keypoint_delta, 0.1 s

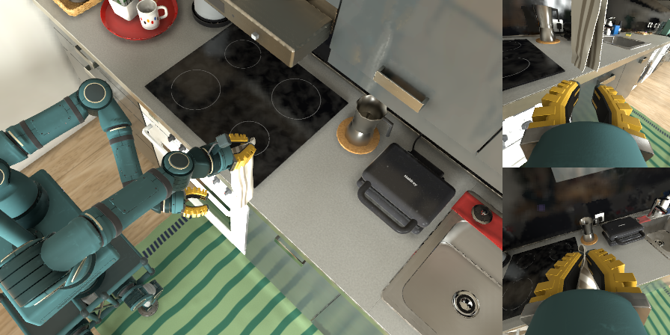R 20 941 528, 79 34 51, 55 0 -84, 0. L -101 1265 513, 99 14 5, 4 7 -100, 21. Camera 2226, 3 89 45, 100 -3 0

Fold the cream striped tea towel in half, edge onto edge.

R500500500498500504503500497 L500500500500500504500500495
